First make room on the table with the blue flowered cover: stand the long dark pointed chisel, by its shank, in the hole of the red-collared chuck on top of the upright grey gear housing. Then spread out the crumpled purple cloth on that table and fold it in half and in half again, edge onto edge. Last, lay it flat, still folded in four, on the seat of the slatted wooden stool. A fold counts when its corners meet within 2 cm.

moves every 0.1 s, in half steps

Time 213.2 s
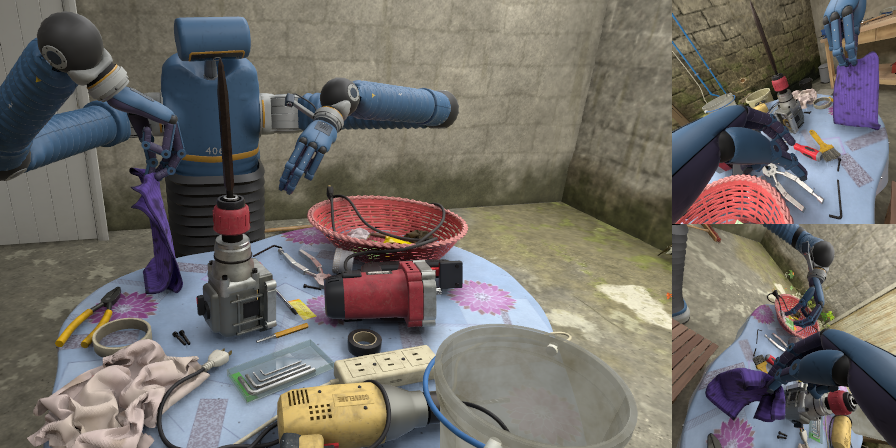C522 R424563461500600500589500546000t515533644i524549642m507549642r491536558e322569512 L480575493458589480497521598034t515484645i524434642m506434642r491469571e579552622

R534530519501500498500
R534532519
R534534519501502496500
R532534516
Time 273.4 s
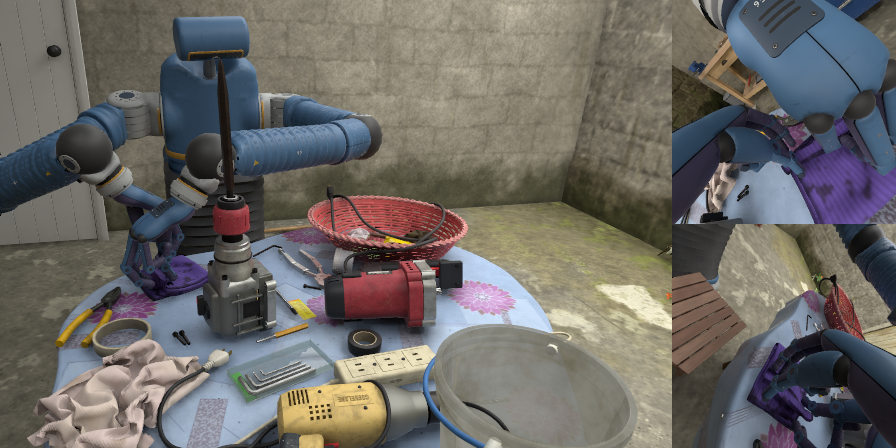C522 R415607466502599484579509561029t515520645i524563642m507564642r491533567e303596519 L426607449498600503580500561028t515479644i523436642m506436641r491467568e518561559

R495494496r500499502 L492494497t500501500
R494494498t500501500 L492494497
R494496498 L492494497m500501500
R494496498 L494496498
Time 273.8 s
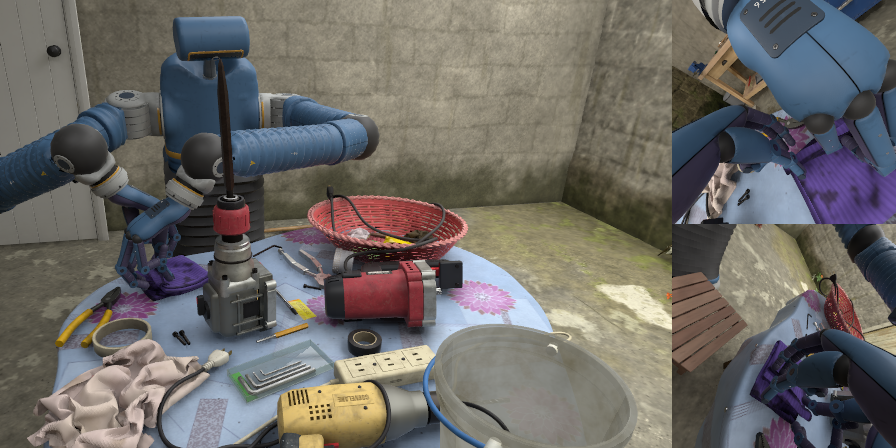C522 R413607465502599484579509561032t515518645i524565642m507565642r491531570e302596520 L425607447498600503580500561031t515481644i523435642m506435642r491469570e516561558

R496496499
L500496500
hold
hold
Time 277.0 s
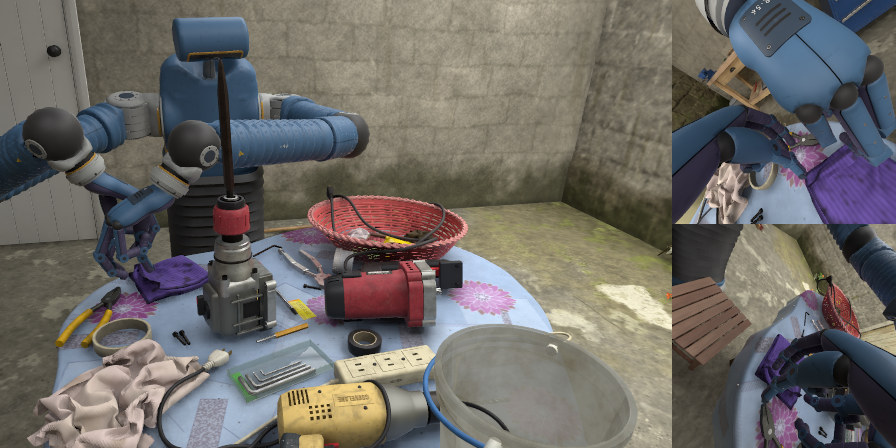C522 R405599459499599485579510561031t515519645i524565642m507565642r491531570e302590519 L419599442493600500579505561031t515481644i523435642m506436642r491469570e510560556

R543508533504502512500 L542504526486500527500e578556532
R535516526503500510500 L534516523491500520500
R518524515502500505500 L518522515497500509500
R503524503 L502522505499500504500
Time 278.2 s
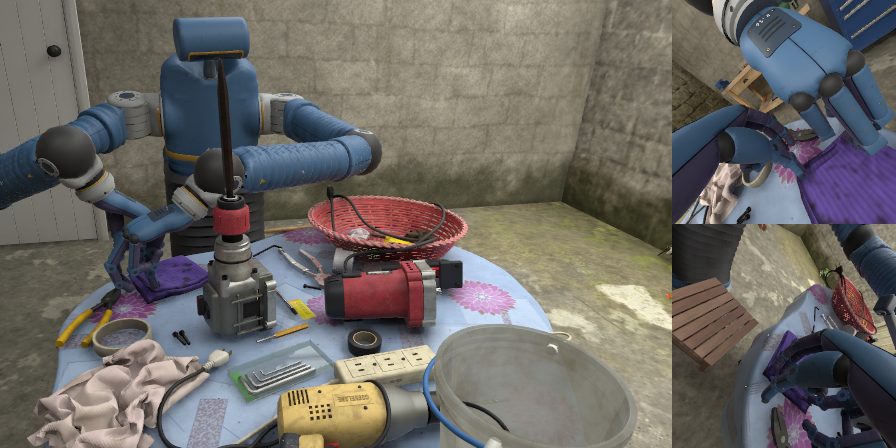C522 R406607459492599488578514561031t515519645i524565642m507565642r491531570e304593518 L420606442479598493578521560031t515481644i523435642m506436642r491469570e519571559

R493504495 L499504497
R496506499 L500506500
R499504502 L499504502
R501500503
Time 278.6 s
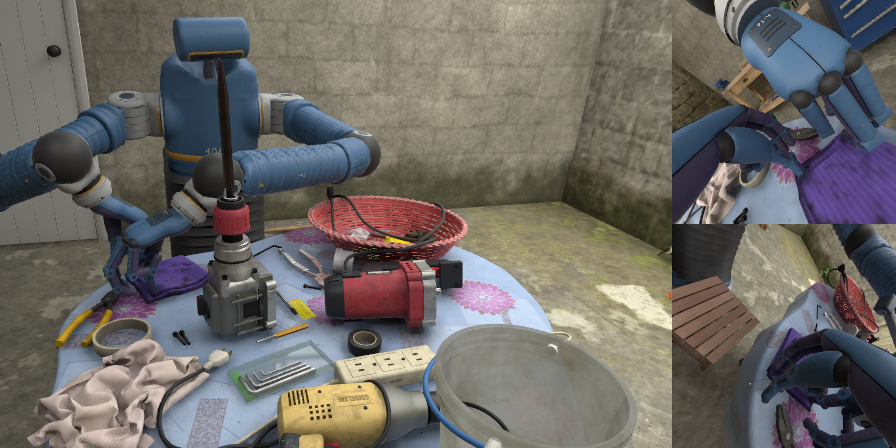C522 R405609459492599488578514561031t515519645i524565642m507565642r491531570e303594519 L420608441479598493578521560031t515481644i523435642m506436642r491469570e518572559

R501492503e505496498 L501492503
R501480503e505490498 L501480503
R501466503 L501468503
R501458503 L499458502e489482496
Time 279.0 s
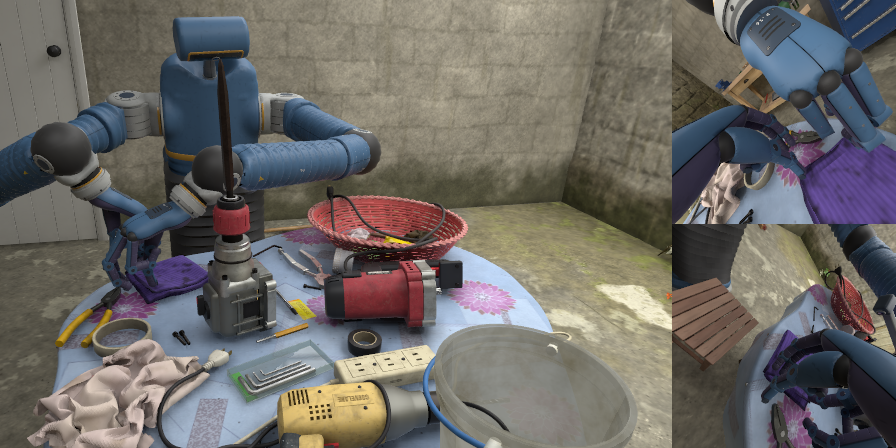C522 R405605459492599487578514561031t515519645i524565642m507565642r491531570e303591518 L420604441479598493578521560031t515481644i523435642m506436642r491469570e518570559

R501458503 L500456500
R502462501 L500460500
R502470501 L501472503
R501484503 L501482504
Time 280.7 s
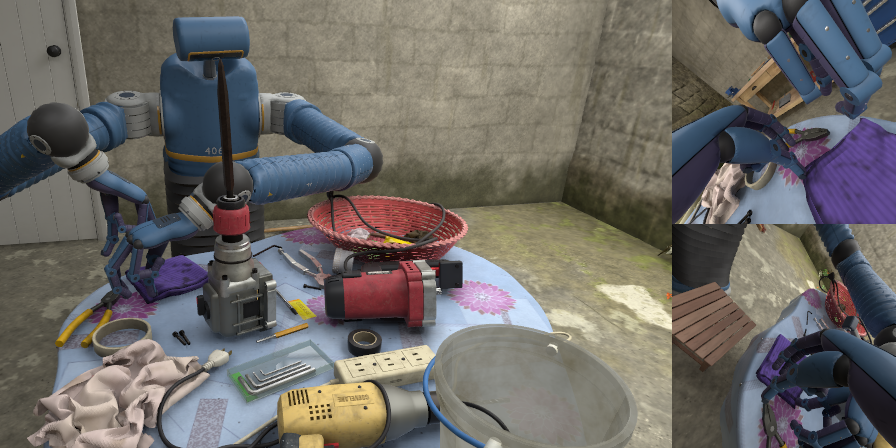C522 R405598459492599488578514561031t515519645i524565642m507565642r491531570e305588517 L421608438472595487576530558031t515481644i523435642m506436642r491469570e520577560

L501496503
L501484503
L501470503
L502462505
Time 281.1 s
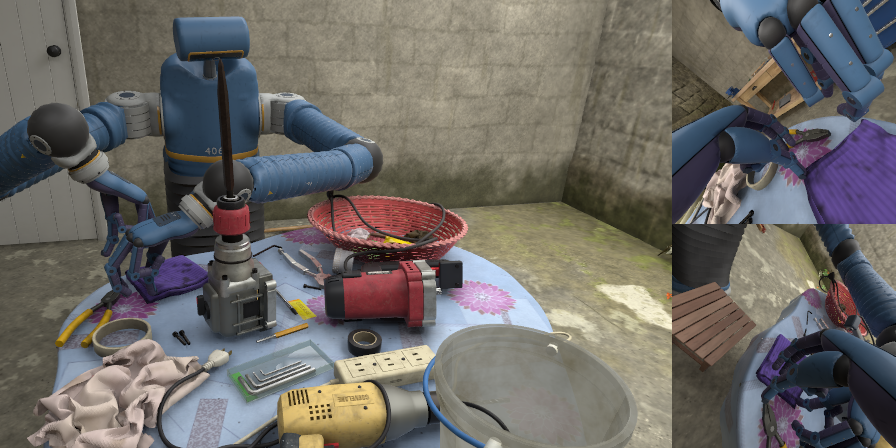C522 R405598459492599488578514561031t515519645i524565642m507565642r491531570e305588517 L421606438471595487576531558031t515481644i523435642m506436642r491469570e520576560

R509498510504500495500 L509464510497500501500
R520500520508500490500 L520472516497500503500
R533502533512500483500 L534484525497500503500e532508518
R541500540514500478500 L543492533496500505500e544514525
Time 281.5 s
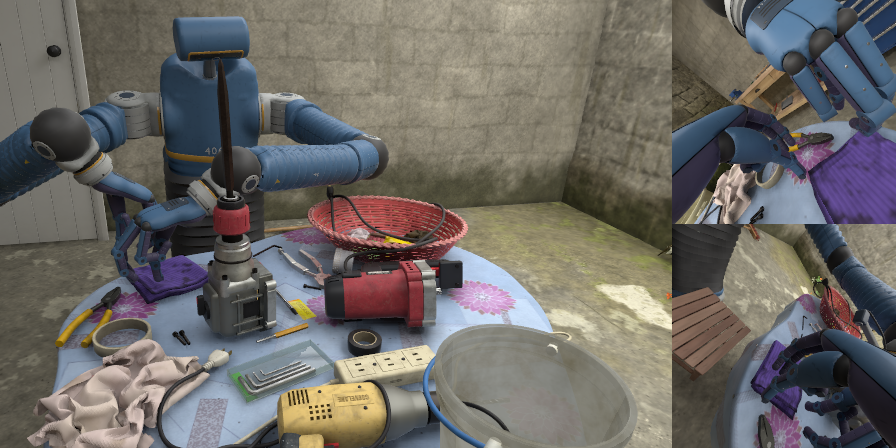C522 R409599463499600493579505561031t515519645i524565642m507565642r491531570e305591518 L425601441470594485575533557031t515481644i523435642m506436642r491469570e525574562

R546502544517500476500 L547494536495500507500e549522530
R546504544518502475500 L547498536497500508500e546528532
R545504546518502475500 L547496536496500505500e544526531
R543506545518500475500 L545498535496500505500e542528532
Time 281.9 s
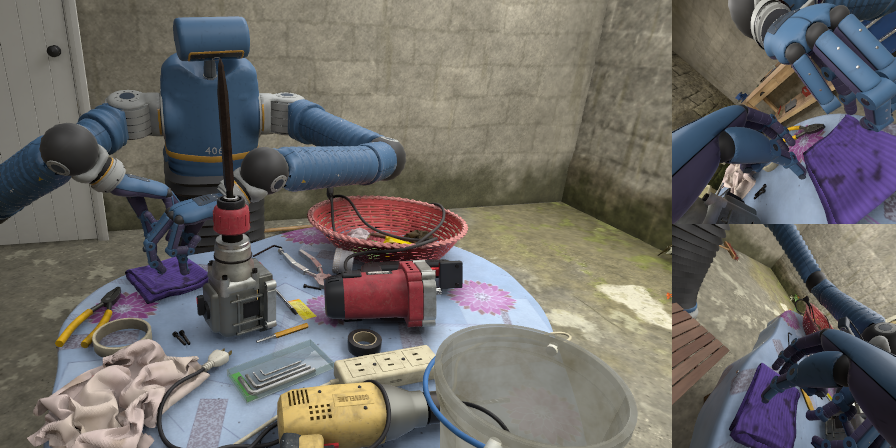C522 R419600473517598505579483560031t515519645i524565642m507565642r491531570e306601520 L434601448466592482573538557031t515481644i523435642m506436642r491469570e537577570

R538504537514500479500 L537498528498500506500e531526526
R527500527510500484500 L527496520499500504500e519518518
R514498516 L515496512
R504498506503500497500
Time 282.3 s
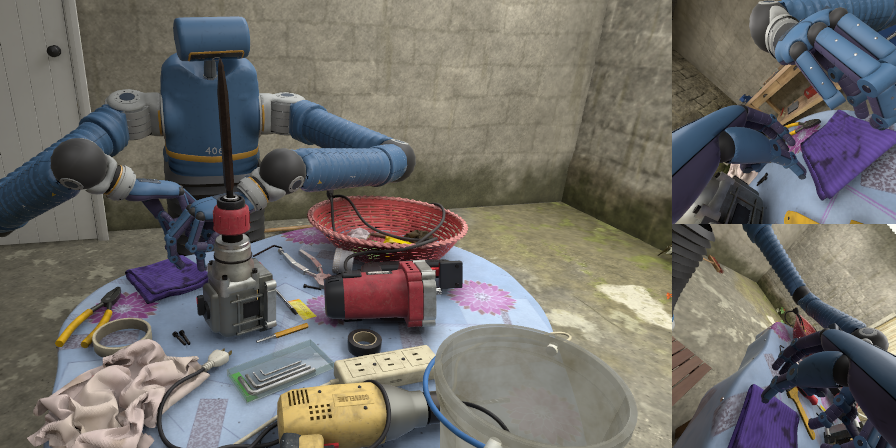C522 R426601479528595513576470558031t515519645i524565642m507565642r491531570e307607521 L440601452464591481572540556031t515481644i523435642m506436642r491469570e543580575

L501496503
hold
R501498503 L501498503
R501504503 L499504502
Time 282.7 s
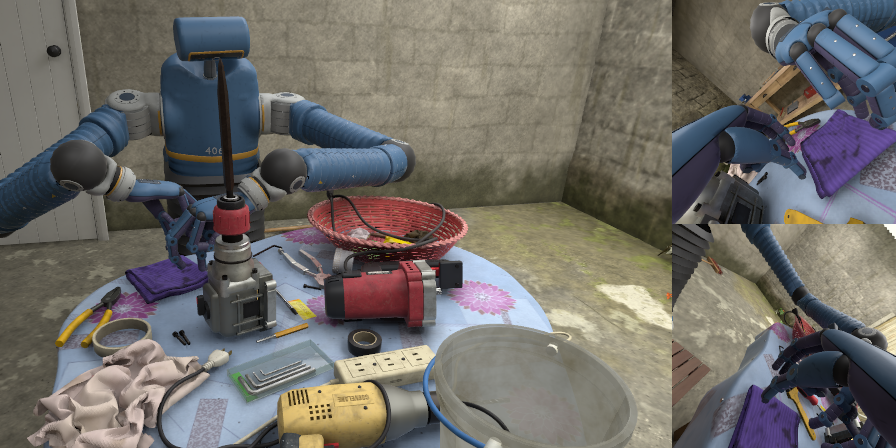C522 R426601479529595514576469557031t515519645i524565642m507565642r491531570e307608521 L440601452464591481572540556031t515481644i523435642m506436642r491469570e543580575

R502512501 L499514502499502502500
R503518499 L499524502
R503520499497498501500 L501526503
R502516501e502506501 L499522504
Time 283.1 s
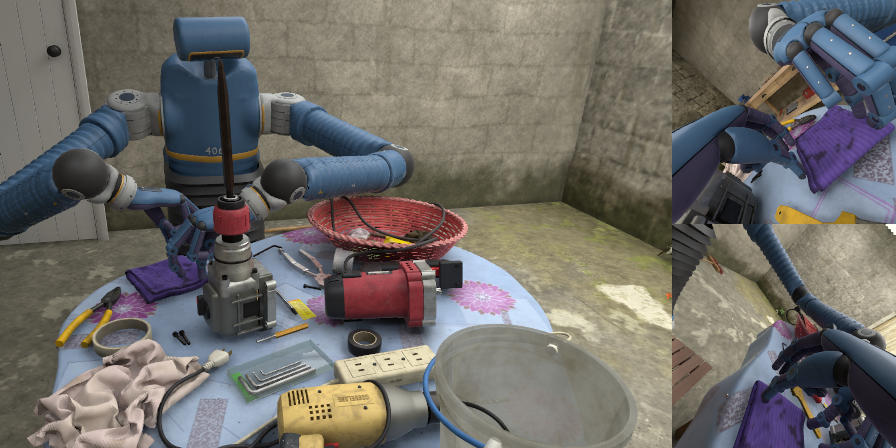C522 R426605478528595513575469558031t515519645i524565642m507565642r491531570e307610522 L440606452463591481573541555031t515481644i523435642m506436642r491469570e543584575

R501512503e502504501 L501514504
R501506503 L501506503
R503502503 L503500503
R506498506 L504500506
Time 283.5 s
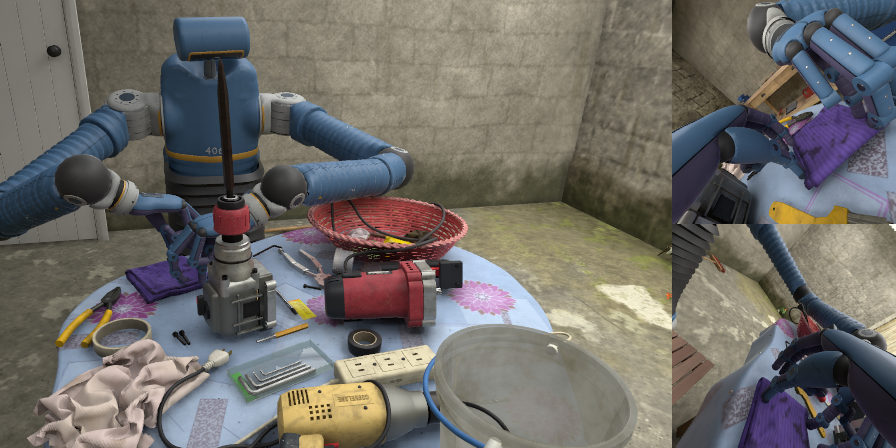C522 R426608478528595513575470559031t515519645i524565642m507565642r491531570e306610522 L440609453463591481573541555031t515481644i523435642m506436642r491469570e543585576

R509496510 L506498506
R509496512 L508496507t500501500
R509496510 L508496507
R506492506 L504492506
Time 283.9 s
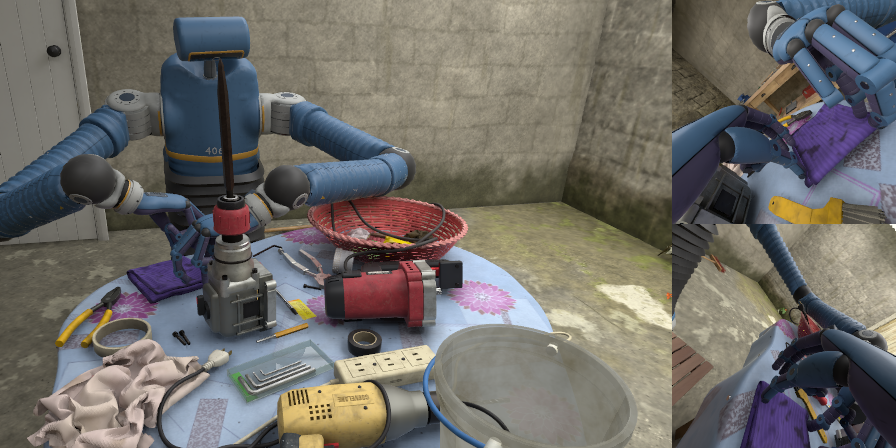C522 R428608480528595513575470558031t515519645i524565642m507565642r491531570e307610522 L442609454463591481573541555030t515481644i523435642m506436642r491469570e544586577

R503488503 L501486504
R501478503 L501476503e496490494
R501470503 L501468503
R501468503 L501464503
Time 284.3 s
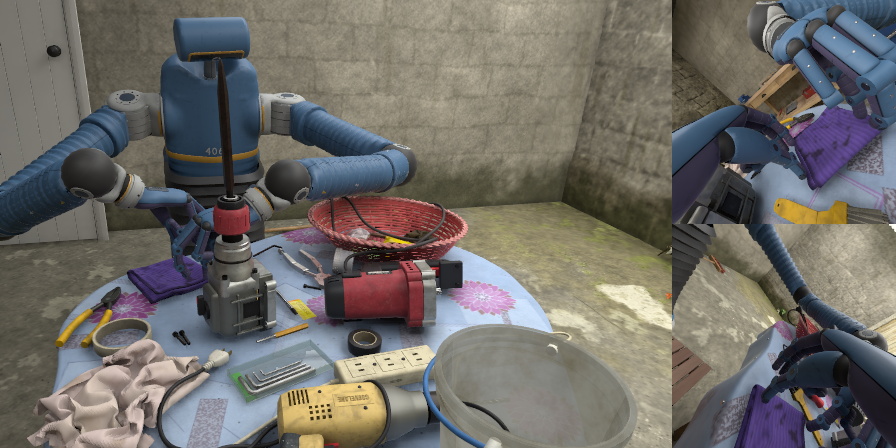C522 R428604480528595513575470559031t515519645i524565642m507565642r491531570e308609521 L442605454463591481573541555031t515482644i523435642m506436642r491469570e545583577

R501474503 L499470502
R501484503
hold
L501496503
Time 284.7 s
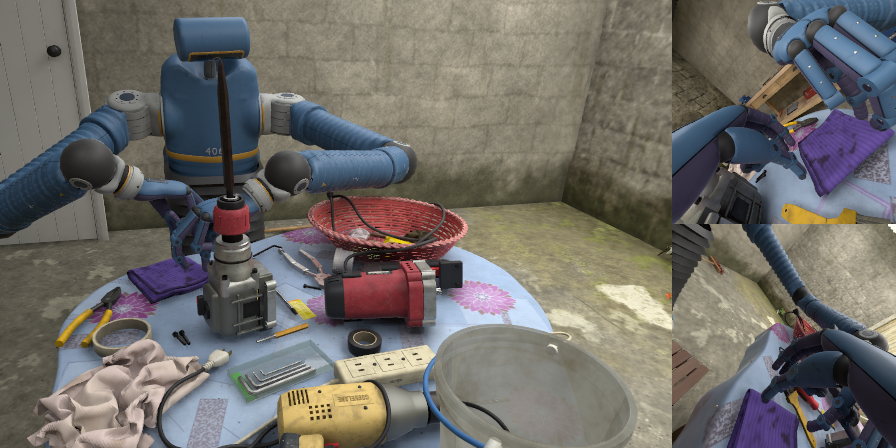C522 R429601480528595513575470558031t515519645i524565642m507565642r491531570e308608521 L442602454463591481573541555031t515482644i523435642m506436642r491469570e545581576

hold
hold
hold
L499496502
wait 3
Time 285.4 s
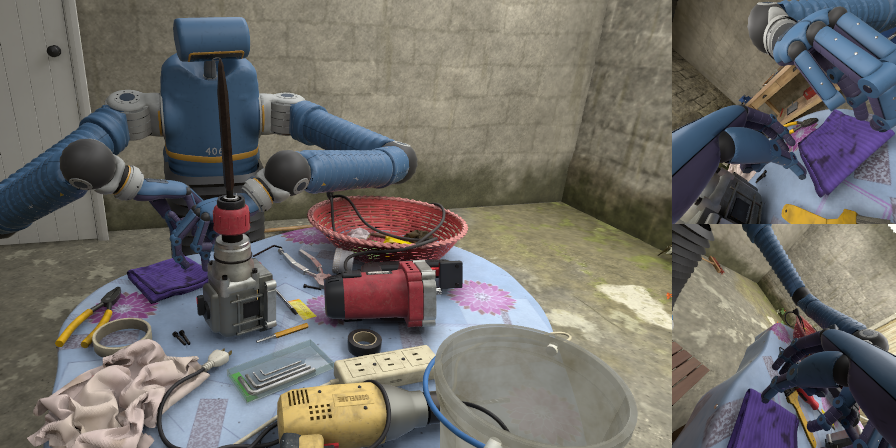C522 R429601480528595513575470558031t515519645i524565642m507565642r491531570e308608521 L442602454463591481573541555031t515482644i523435642m506436642r491469570e545581576

R491492501496500505500 L485496488
R484488498490502509500 L468496471
R475484497485502512500 L453496460e443500458
R470482495480502514500 L447496451e432498452
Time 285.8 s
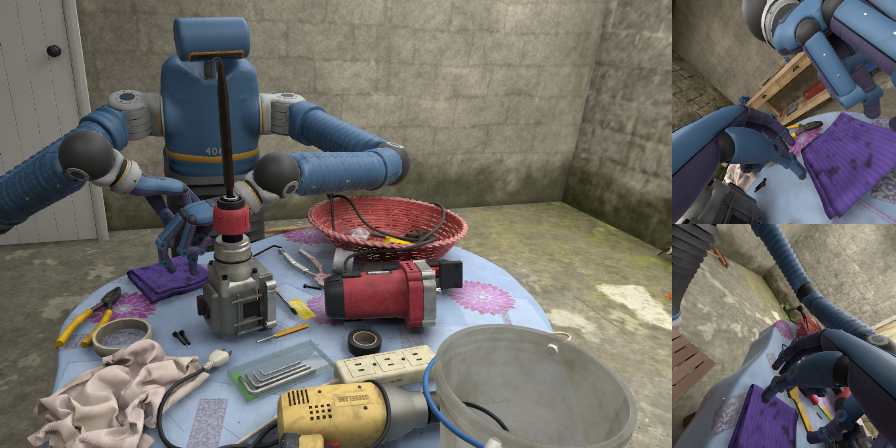C522 R426600480524597508577476559031t515519645i524565642m507565642r491531570e306604521 L437602449463591481573541555031t515482644i523435642m506436642r491469570e538581571

R469480497479500518500 L443494447e423500449
R471484498481500518500 L444496448
R475486497484502515500 L453500453498498499500
R482486498488502510500 L462508463
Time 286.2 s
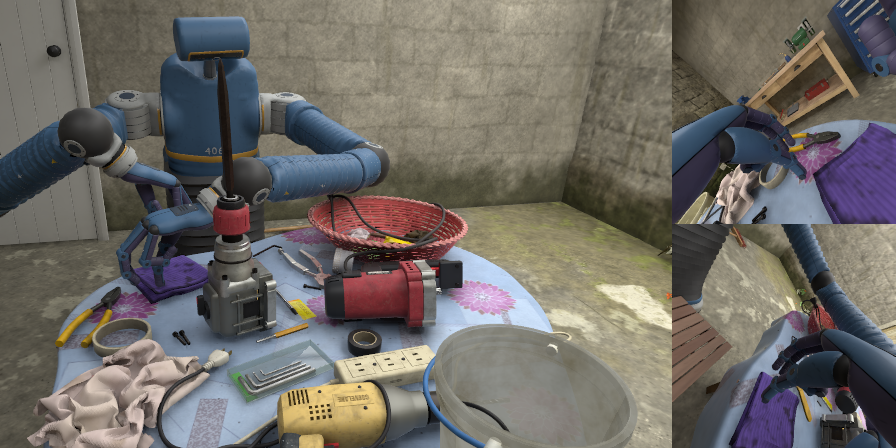C522 R418597477511599493579496561031t515519645i524565642m507565642r491531570e302597520 L424602437463591481573540556031t515482644i523435642m506436642r491469570e523580562

R491490501492500505500 L477516477
L488522485
L498522493
L500518500
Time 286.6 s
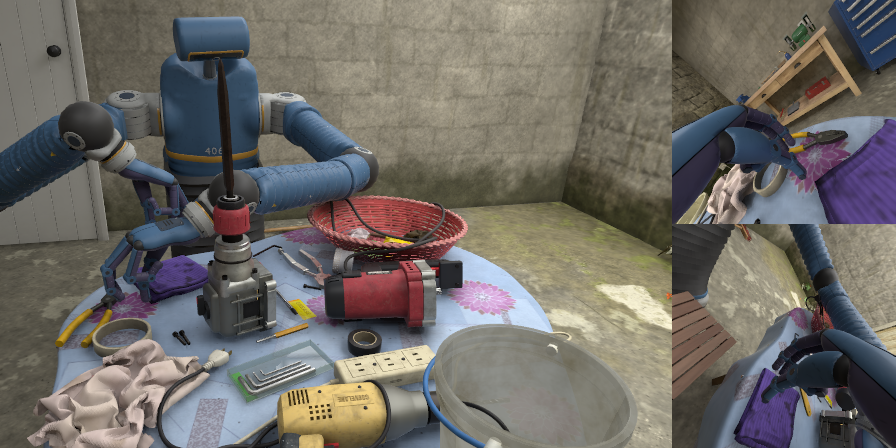C522 R417597477509599489579500561031t515519645i524565642m507565642r491531570e301596520 L420606433464591481572541556031t515482644i523435642m506436642r491469570e518583559

L501514504e492512497
L502510507
L505500510
R501494503 L505496515
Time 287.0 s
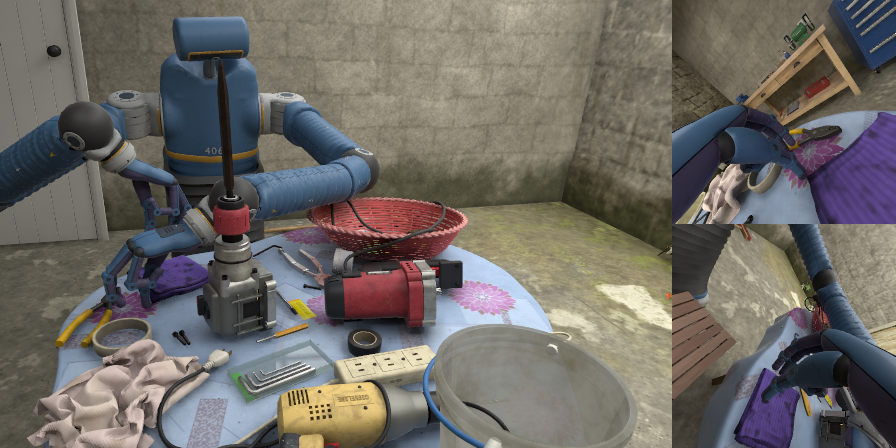C522 R417597477509599489579500561031t515519645i524565642m507565642r491531570e301596520 L420610433464591481572541556031t515482644i523435642m506436642r491469570e519584560

L505494515
L504494512
L502496511
L502496511
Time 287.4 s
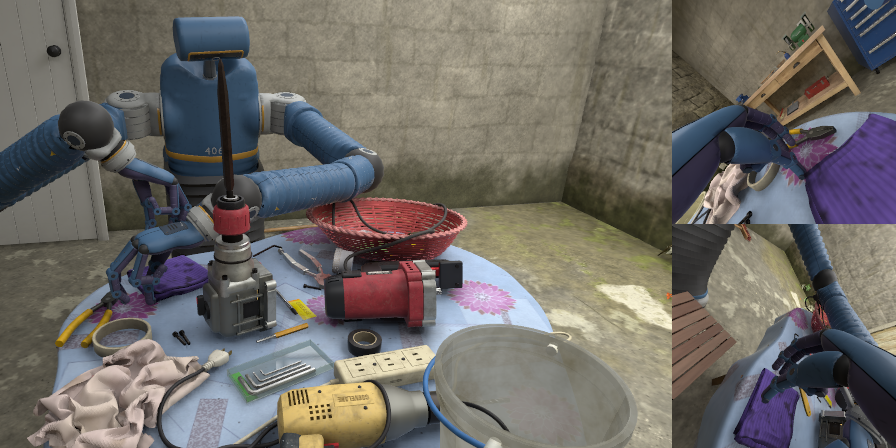C522 R417596477509599489579500561031t515519645i524565642m507565642r491531570e301596520 L421609436464591481572541556031t515482644i523435642m506436642r491469570e521584561

L502494507
L502490501
Re503498499 L499484496
L498476495
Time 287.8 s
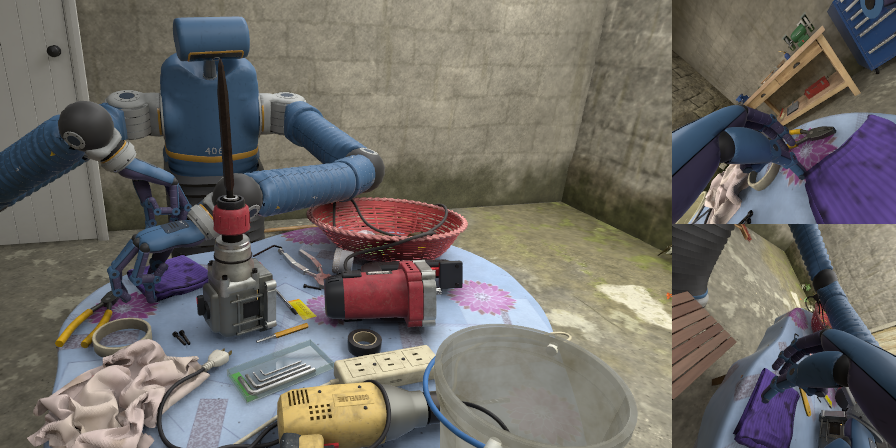C522 R417597477509599489579500561031t515519645i524565642m507565642r491531570e301596520 L421608436464591481572541556031t515482644i523435642m506436642r491469570e521583561

L499464497
L500456500
L501458503e491482495
L501466504
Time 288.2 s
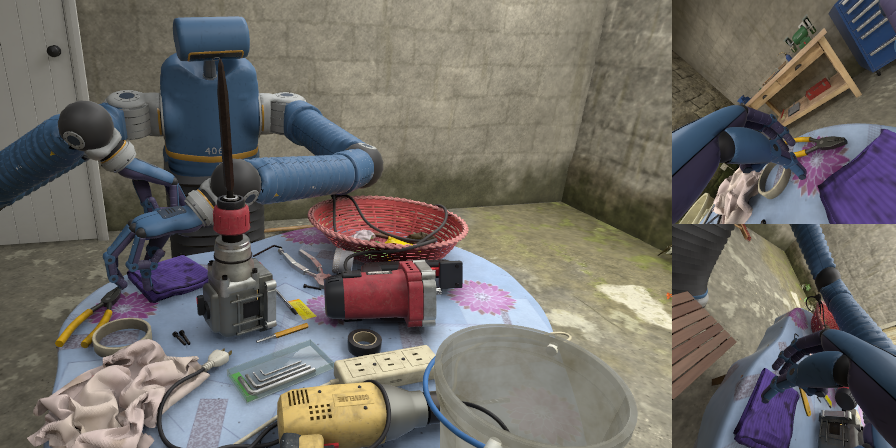C522 R417596477509599489579500561031t515519645i524565642m507565642r491531570e301595520 L421602435464591481572541556031t515482644i523435642m506436642r491469570e521579560

L501480503
R502498501
hold
L501494503
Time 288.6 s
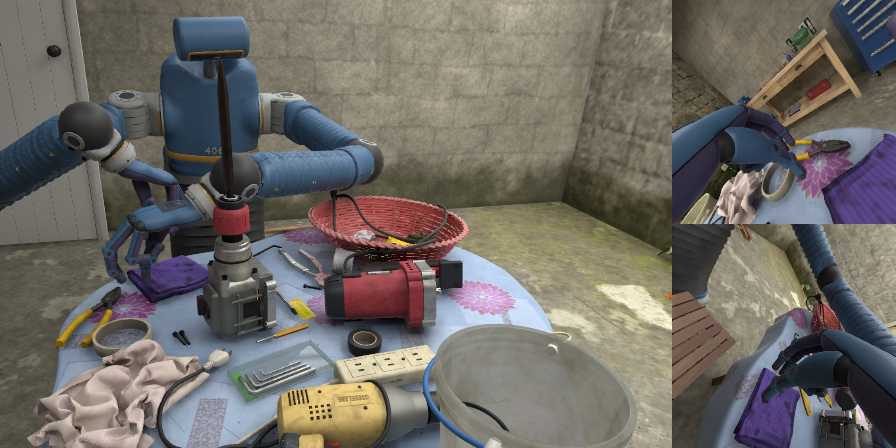C522 R417597477509599489579500561031t515519645i524565642m507565642r491531570e301595520 L421599435464591481572541556031t515482644i523435642m506436642r491469570e521578560

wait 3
L501496503
hold
hold
L500506500
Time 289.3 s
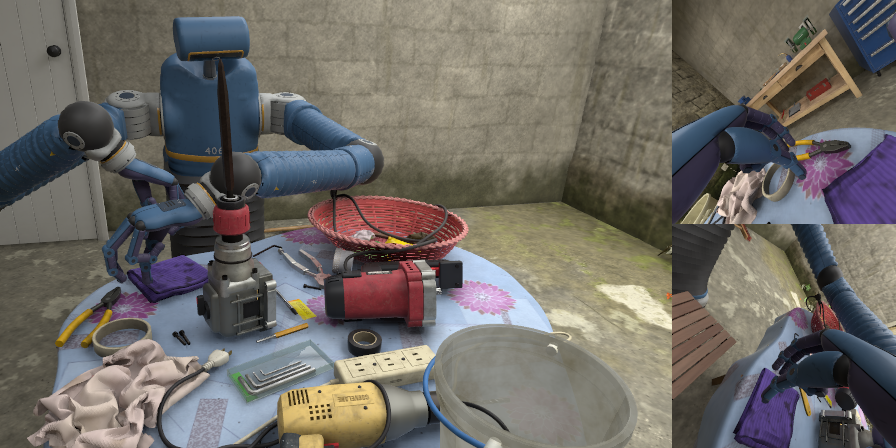C522 R417597477509599489579500561031t515519645i524565642m507565642r491531570e301595520 L421599435464591481572541556031t515482644i523435642m506436642r491469570e521577560

L499518497
L500530494
L501534492
L501530496
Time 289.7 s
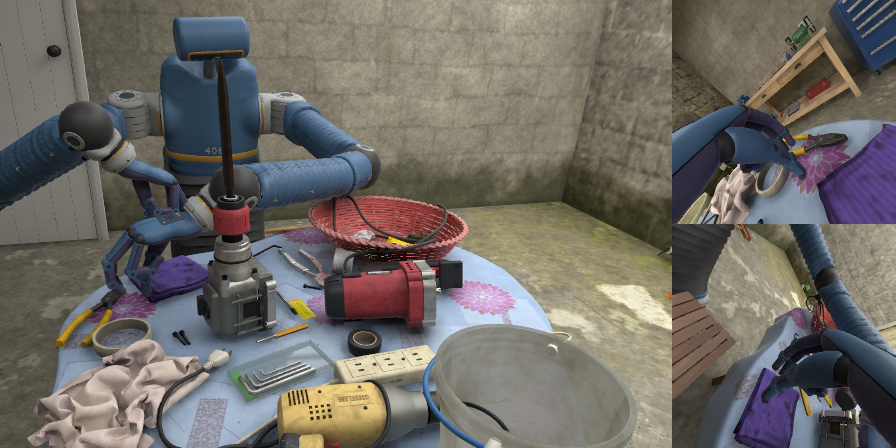C522 R417597477509599489579500561031t515519645i524565642m507565642r491531570e301595520 L421605433464591481572541556031t515482644i523435642m506436642r491469570e519582560

L501520503
L502512507
L504508508
L505502510
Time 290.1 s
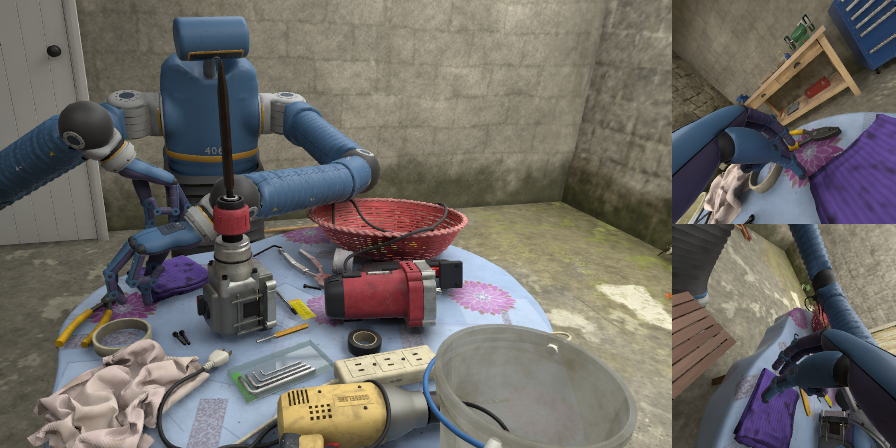C522 R417597477509599489579500561031t515519645i524565642m507565642r491531570e301595520 L421609434464591481572541556031t515482644i523435642m506436642r491469570e519584560

L506496513e504502501
L503492514e504500501
L502490513e500502500
L502494511
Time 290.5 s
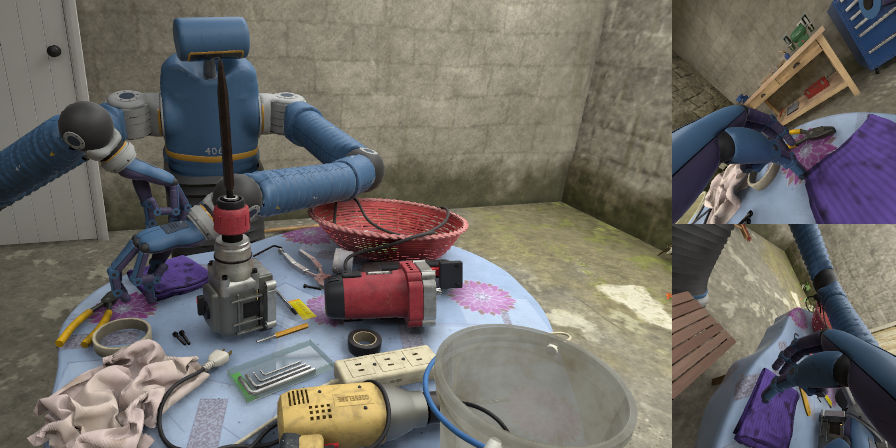C522 R417597477509599489579500561031t515519645i524565642m507565642r491531570e301595520 L421609436464591481572541556031t515482644i523435642m506436642r491469570e522583561

L503494510
hold
hold
hold
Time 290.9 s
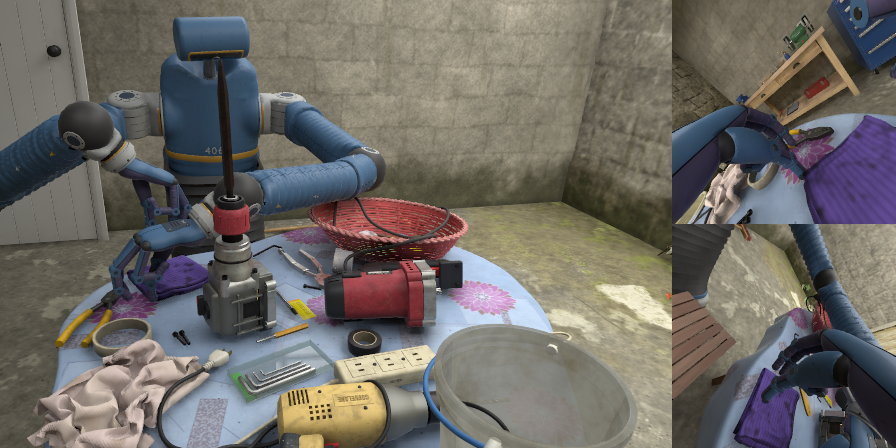C522 R417597477509599489579500561031t515519645i524565642m507565642r491531570e301595520 L422609437464591481572541556031t515482644i523435642m506436642r491469570e523583562

hold
R495496507 L501494498
R486496514 L500494494
R470494523502504501500 L499488491
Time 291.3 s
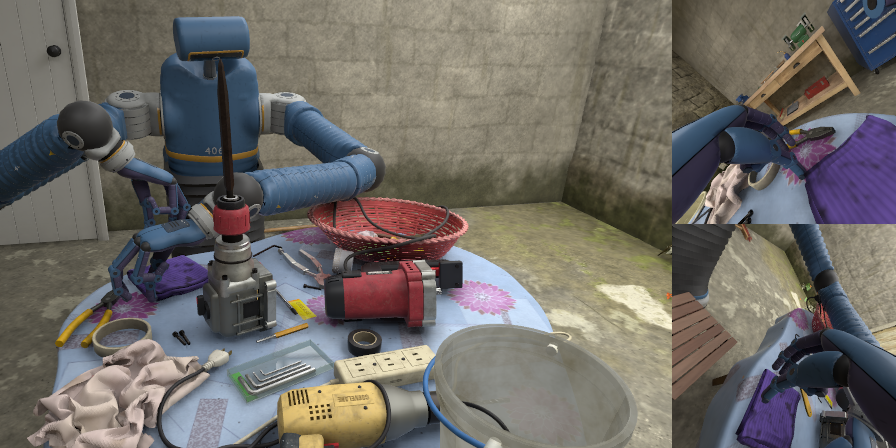C522 R415597478509599489579500561031t515519645i524565642m507565642r491531570e299596521 L422609436464591481572541556031t515482644i523435642m506436642r491469570e522583561

R454492532502510501500 L497480490
R438488543503518503500 L498468493
R424488551507526505500e415498540 L501458503501500498500t500502500i500499500m500498500
R418490555508530501500e403498550 L508458518502498494500t500503500i500498500m500497500
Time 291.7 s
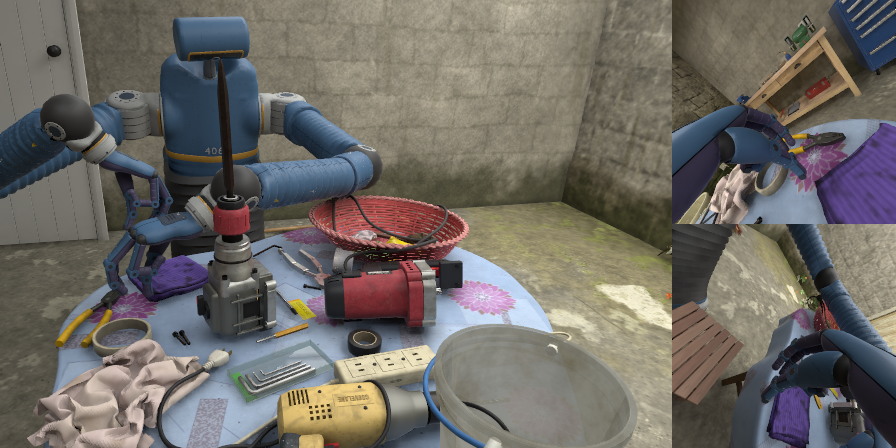C522 R404595485506599490585500553031t515519645i524565642m507565642r491531570e285595527 L421605434464591481572540556031t515482644i523435642m506436642r491469570e520580560

R417496559510532497500e395502562 L514464533505496493500t500502500
R416508561510534495500 L517476547508496490500
R416512561511534493500 L523482555509494486500e534456517
R418512562512534491500 L523484559508494484500e534450519
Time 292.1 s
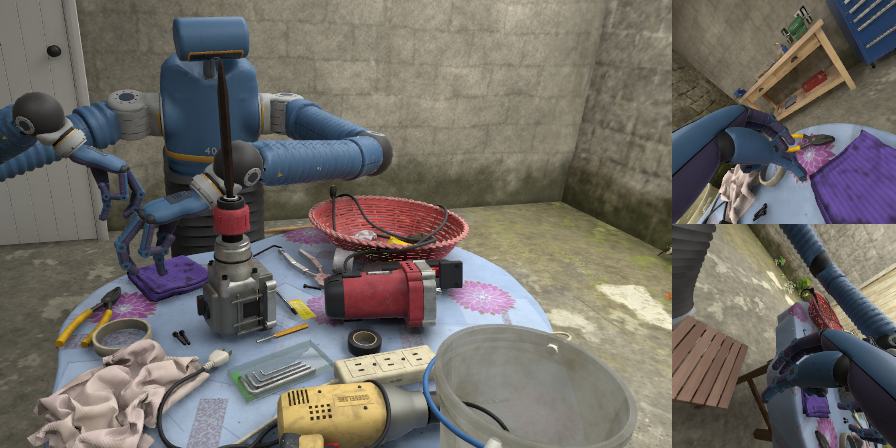C522 R384597499507600496596494527031t515519645i524565642m507565642r491531570e260595543 L425599443472595484573532560036t515484644i523433642m506433642r491469570e528571564

R418514562510534491500 L523484559510494484500
R421522561510532491500 L521488559510494484500
R427536561507530492500 L519494554509494486500
R435552557504528495500 L518500545509496488500
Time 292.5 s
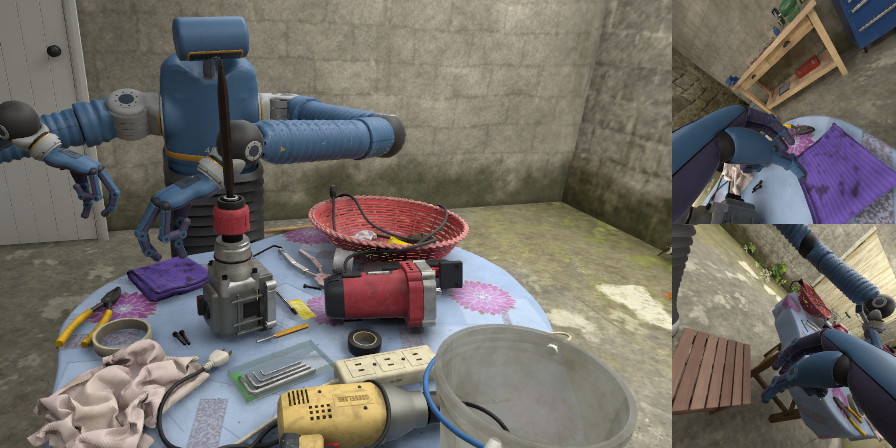C522 R367602513514599499599486502031t515519645i524565642m507565642r491531570e237589567 L430597456483598489573520565036t515484644i523433642m506433642r491469570e535561569

R440562555501528496500 L515504540508496490500
R442570554501526496500 L516508538506496489500e508480507
R444574554501526498500 L515508535506496489500e506480506
R445572552501524498500 L513506534506498489500e504484506
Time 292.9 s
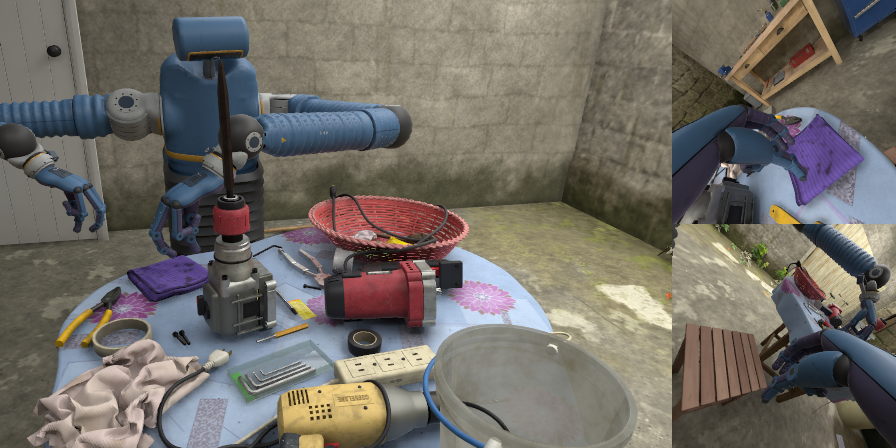C522 R355618524515599497597484482031t515519645i524565642m507565642r491531570e221571593 L434599464491599493572511568036t515484644i523433642m506433642r491469570e539556572

R451566548499522497500 L512510532507498492500
R463548538499518497500 L511504523505498493500
R476532525501512498500e495470532 L507504515504498495500
R487514512 L503500510
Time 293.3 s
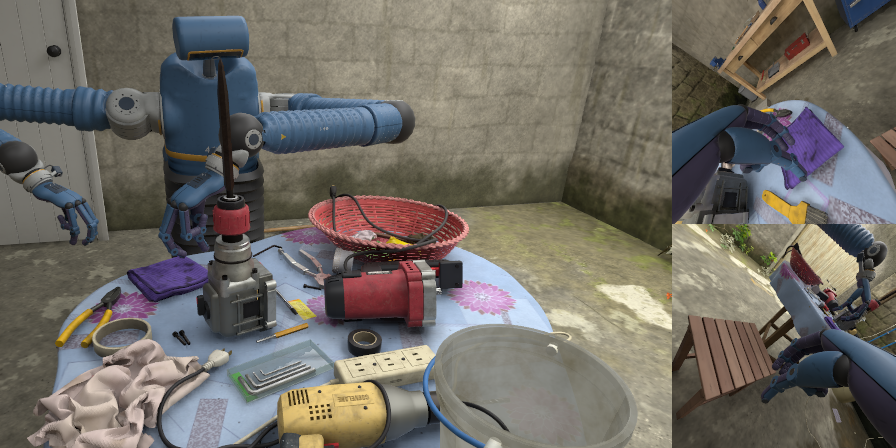C522 R346629532517598495594482469031t515519645i524565642m507565642r491531570e217556608 L436601469497600497571505570036t515484644i523433642m506433642r491469570e541554574

L501498504
hold
hold
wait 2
L502498501
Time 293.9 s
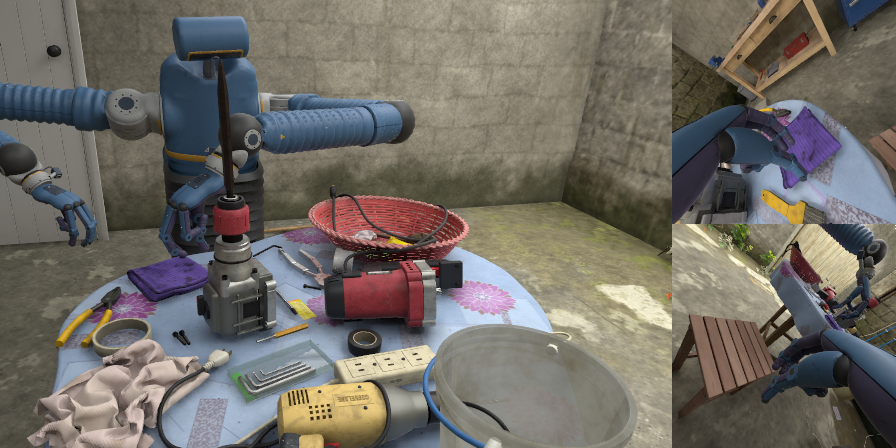C522 R346630532517598495593482469031t515519645i524565642m507565642r491531570e217555609 L436601469497600497572504570036t515484644i523433642m506433642r491469570e541554574

hold
hold
hold
L501502503
L501508503
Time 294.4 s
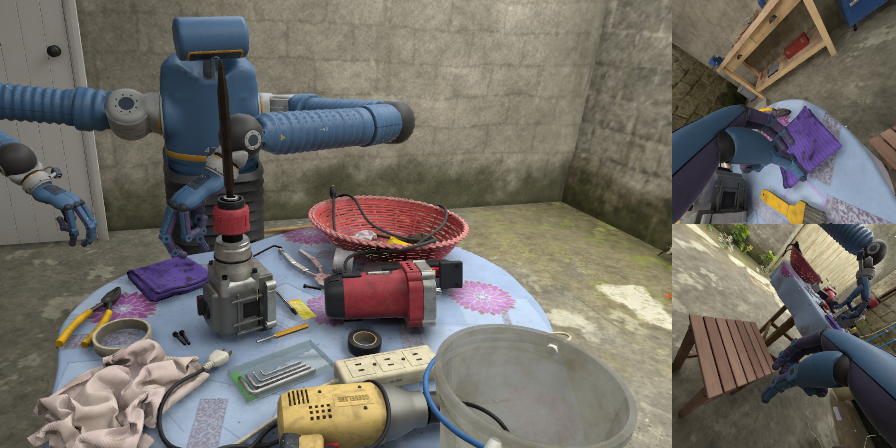C522 R346630532517598495593482469031t515519645i524565642m507565642r491531570e217556609 L436602469497600497571504570036t515484644i523433642m506433642r491469570e541554574

L501516503
L501522503
L501526503
L499524502498498499500e497512497
